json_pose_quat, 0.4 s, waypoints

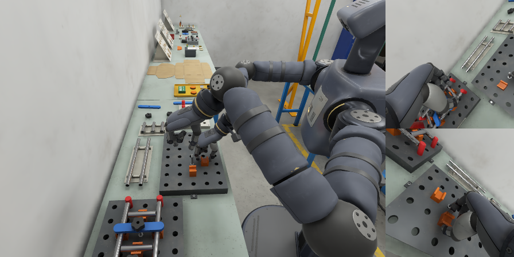R 481 157 920, 0 0 -100, 93 37 0, 14, tips 15 27 124, 15 67 125, 7 45 63, -10 42 56, -22 42 51. L 503 345 1135, 0 0 -100, -100 0 0, 17, tips 15 -25 125, 15 -69 125, 7 -43 75, -10 -40 66, -22 -39 60. Base. Camera 345 775 1504, 24 -79 -57, -95 -30 1
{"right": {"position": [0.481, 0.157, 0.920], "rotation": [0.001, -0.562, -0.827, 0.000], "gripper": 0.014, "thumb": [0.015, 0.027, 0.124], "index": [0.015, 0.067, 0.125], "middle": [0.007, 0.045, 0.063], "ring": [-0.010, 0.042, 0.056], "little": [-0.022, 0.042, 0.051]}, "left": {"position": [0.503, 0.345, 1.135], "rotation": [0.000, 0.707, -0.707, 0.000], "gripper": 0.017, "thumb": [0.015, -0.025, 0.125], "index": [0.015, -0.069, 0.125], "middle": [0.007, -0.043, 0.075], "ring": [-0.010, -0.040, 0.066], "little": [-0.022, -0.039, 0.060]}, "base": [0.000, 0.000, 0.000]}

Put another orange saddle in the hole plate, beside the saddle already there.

{"right": {"position": [0.481, 0.157, 0.919], "gripper": 0.019, "thumb": [0.015, 0.024, 0.124], "index": [0.014, 0.070, 0.125], "little": [-0.021, 0.042, 0.051]}, "left": {"gripper": 0.016, "thumb": [0.015, -0.024, 0.125], "index": [0.015, -0.069, 0.126], "ring": [-0.010, -0.040, 0.067], "little": [-0.021, -0.039, 0.060]}}
